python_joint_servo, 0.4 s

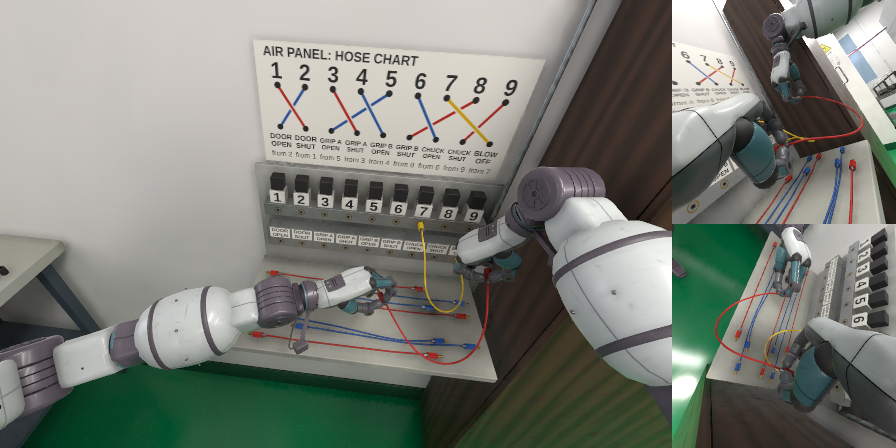R joints 87 35 -61 79 77 -85 -62, 827 -193 220, 30 -36 -88, -4 92 -38, 0, tips 24 45 133, 27 72 135, 9 56 78. L joints 44 37 -46 105 31 -12 18, 733 -9 128, 54 -55 -64, -49 41 -77, 0, tips 25 -45 133, 28 -71 135, 9 -56 78. Torso joints 537. Base. Camera 276 -102 708, 70 35 -63, 48 -88 4
right.servo_j([1.513, 0.606, -1.072, 1.380, 1.336, -1.485, -1.084])
right.gripper.move(0.000)
right.move_thumb(0.024, 0.045, 0.133)
right.move_index(0.027, 0.072, 0.135)
right.move_middle(0.009, 0.056, 0.078)
left.servo_j([0.761, 0.640, -0.802, 1.841, 0.542, -0.212, 0.319])
left.gripper.move(0.000)
left.move_thumb(0.025, -0.045, 0.133)
left.move_index(0.028, -0.071, 0.135)
left.move_middle(0.009, -0.056, 0.078)
torso.move(0.537)
base.move(0.000, 0.000, 0.000)

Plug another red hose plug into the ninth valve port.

right.servo_j([1.589, 0.519, -1.115, 1.239, 1.340, -1.565, -1.304])
right.move_thumb(0.025, 0.053, 0.129)
right.move_index(0.029, 0.064, 0.130)
right.move_middle(0.009, 0.056, 0.079)
left.servo_j([1.076, 0.661, -1.188, 1.552, 0.545, 0.267, 0.477])
left.move_thumb(0.026, -0.053, 0.130)
left.move_index(0.029, -0.063, 0.131)
left.move_middle(0.009, -0.056, 0.079)
